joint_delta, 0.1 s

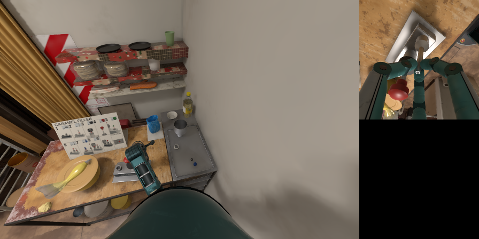R joints -36 9 112 -10 -80 -153, 414 248 1022, -1 17 -98, -98 -18 -2, 6, tips 0 -12 151, 10 6 151, -8 5 151. Torso joints 840. Base. Head 0 48. Camera 109 1 1733, 67 0 -74, 0 -100 0

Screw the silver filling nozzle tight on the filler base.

R457536459342382752495t500508496i490493494m513493492 B500500500
